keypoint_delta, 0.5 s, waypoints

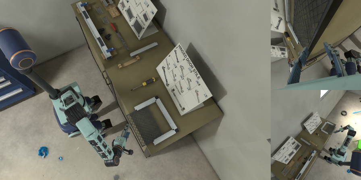R -66 1342 225, 28 63 72, -5 76 -65, 60. Base. Camera 1355, -1 93 37, 100 1 0

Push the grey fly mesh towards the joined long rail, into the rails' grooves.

R535458543421606432463538388 B500500500
